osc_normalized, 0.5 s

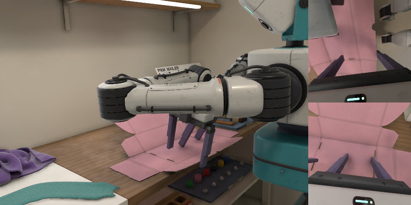R 437 -40 19, 52 -2 -85, -4 -100 0, 89. L 347 112 32, 20 -1 -98, -98 5 -20, 128. Base. Camera -168 806 380, 67 -72 -20, -74 -67 -4

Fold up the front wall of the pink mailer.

[0.000, 0.000, 0.000, 0.000, 0.000, 0.000, -0.39, 0.052, -0.004, 0.110, 0.000, 0.000, 0.000, -1.00, 0.000, 0.000, 0.000]
